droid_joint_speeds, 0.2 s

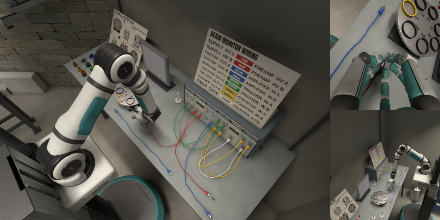R joints -6 51 121 -93 -39 121, 458 200 66, 2 64 -77, 94 -26 -20, 22, tips 0 -19 147, 18 -6 146, 11 15 147, -12 16 147, -20 -5 148. Torso joints 844. Base. Camera 186 -435 1064, 34 46 -82, 74 -67 -7

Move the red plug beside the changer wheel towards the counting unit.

[-0.06, -0.28, 0.30, 0.65, 0.27, -0.01, 0.78, 0.000, -0.036, 0.000, 0.031, -0.011, 0.000, 0.021, 0.031, 0.000, -0.028, 0.035, -0.002, -0.042, -0.014, -0.004, 0.000, 0.000, 0.000, 0.00]
